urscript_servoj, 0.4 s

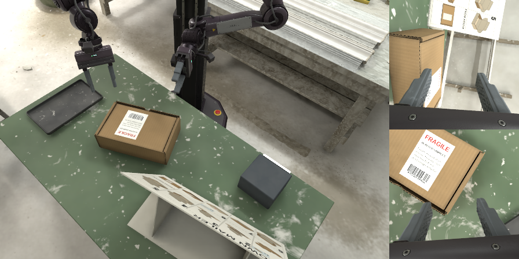R joints 84 55 -101 110 -51 -17 106, 516 -165 998, 36 23 -90, 53 -85 0, 60. L joints 2 29 -76 109 71 -18 101, 434 61 978, 98 -6 -21, 21 -1 98, 60. Torso joints 850. Base. Camera 1128 254 1690, -59 -10 -80, -21 98 3
servoj([1.4670, 0.9624, -1.7654, 1.9121, -0.8967, -0.2941, 1.8492]) # right
rq_move(116) # right
servoj([0.0405, 0.5042, -1.3309, 1.8994, 1.2367, -0.3105, 1.7703]) # left
rq_move(116) # left
set_torso([0.850])
set_base([0.000, 0.000, 0.0000])

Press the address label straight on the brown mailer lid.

servoj([1.4843, 1.0326, -1.7523, 1.9440, -0.9195, -0.2643, 1.8216]) # right
servoj([0.0412, 0.5022, -1.3300, 1.8960, 1.2356, -0.3111, 1.7719]) # left
set_base([0.000, 0.000, -0.0001])
